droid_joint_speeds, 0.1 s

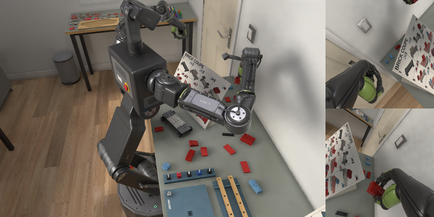R joints 81 72 -60 114 94 -73 2, 445 -259 327, 0 -1 -100, 76 65 0, 25, tips 14 25 124, 27 64 125, 6 66 125, -10 43 56, -22 41 51. L joints 62 66 -37 113 89 -82 2, 445 277 323, 0 -1 -100, -77 64 -1, 0, tips 17 -42 106, 20 -51 108, 7 -45 64, -10 -42 57, -21 -42 52. Torso joints 467. Base. Camera -373 -915 1061, 36 64 -68, 85 -53 -5

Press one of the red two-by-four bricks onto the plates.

[-0.03, 0.05, 0.01, -0.03, 0.04, 0.03, -0.08, 0.90, 0.000, 0.000, 0.000, 0.000, 0.000, 0.000, 0.000, 0.000, 0.000, 0.000, 0.000, 0.000, 0.000, 0.000, 0.000, 0.05, -0.06, -0.03, 0.02, -0.05, -0.04, 0.07, 1.00, 0.000, 0.000, 0.000, 0.000, 0.000, 0.000, 0.000, 0.000, 0.000, 0.000, 0.000, 0.000, 0.000, 0.000, 0.000, 0.000, -0.003, 0.065, -0.01]
